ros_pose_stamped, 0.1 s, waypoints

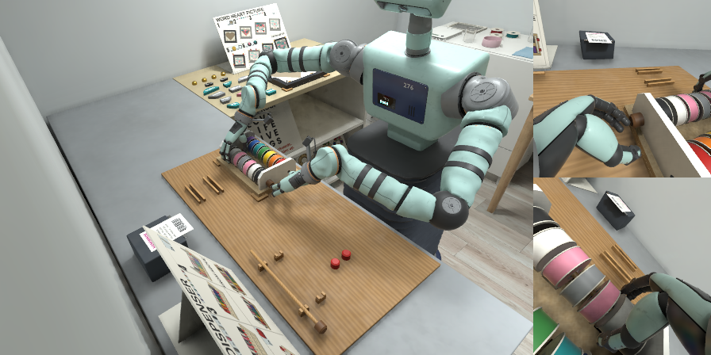R 527 -301 52, 0 0 -100, 100 0 0, 55, tips 13 6 105, 20 74 106, 6 73 106. L 506 -88 49, -17 -74 -65, -97 0 26, 30, tips 13 -18 104, 20 -61 105, 5 -61 105. Base. Camera 985 545 704, -44 -65 -62, -80 60 -6
right_pose: {position: {x: 0.5267, y: -0.3006, z: 0.0524}, orientation: {x: -0.707, y: -0.707, z: -0.001, w: 0.001}}
right_gripper: {position: 0.0549}
right_thumb: {thumb_x: 0.0130, thumb_y: 0.0059, thumb_z: 0.1046}
right_index: {index_x: 0.0203, index_y: 0.0736, index_z: 0.1057}
right_middle: {middle_x: 0.0057, middle_y: 0.0732, middle_z: 0.1055}
left_pose: {position: {x: 0.5055, y: -0.0879, z: 0.0493}, orientation: {x: 0.679, y: -0.603, z: 0.199, w: 0.369}}
left_gripper: {position: 0.0302}
left_thumb: {thumb_x: 0.0126, thumb_y: -0.0181, thumb_z: 0.1044}
left_index: {index_x: 0.0202, index_y: -0.0608, index_z: 0.1054}
left_middle: {middle_x: 0.0051, middle_y: -0.0609, middle_z: 0.1048}
base: {forward: 0.0000, left: 0.0000, turn_left: 0.000}

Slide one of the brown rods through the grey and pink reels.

right_pose: {position: {x: 0.5267, y: -0.3008, z: 0.0523}, orientation: {x: -0.707, y: -0.707, z: 0.004, w: 0.004}}
right_gripper: {position: 0.0588}
right_thumb: {thumb_x: 0.0130, thumb_y: 0.0045, thumb_z: 0.1047}
right_index: {index_x: 0.0203, index_y: 0.0766, index_z: 0.1057}
right_middle: {middle_x: 0.0057, middle_y: 0.0762, middle_z: 0.1055}
left_pose: {position: {x: 0.5052, y: -0.0890, z: 0.0494}, orientation: {x: 0.679, y: -0.603, z: 0.201, w: 0.369}}
left_gripper: {position: 0.0294}
left_thumb: {thumb_x: 0.0128, thumb_y: -0.0182, thumb_z: 0.1047}
left_index: {index_x: 0.0202, index_y: -0.0603, index_z: 0.1060}
left_middle: {middle_x: 0.0051, middle_y: -0.0604, middle_z: 0.1045}
base: {forward: 0.0004, left: 0.0009, turn_left: 0.000}
